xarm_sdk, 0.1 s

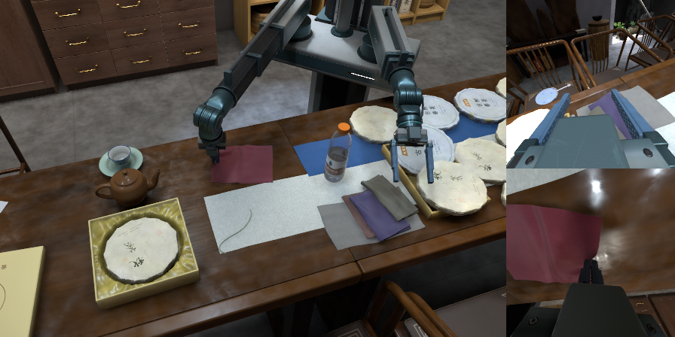R 711 -148 19, -26 -14 -96, 45 -89 1, 2. L 631 432 143, 82 37 -44, 41 -91 0, 80. Camera 1500 399 982, -61 -32 -73, -46 89 0
right.set_servo_cartesian([711.4, -148.5, 19.1, 179.7, 17.1, 26.6])
right.set_gripper_position(18)
left.set_servo_cartesian([630.6, 432.5, 142.8, 179.9, -64.1, 24.5])
left.set_gripper_position(850)

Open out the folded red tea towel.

right.set_servo_cartesian([711.1, -148.5, 18.6, 179.6, 17.1, 26.6])
right.set_gripper_position(188)
left.set_servo_cartesian([630.6, 432.5, 142.7, 179.9, -64.2, 24.5])
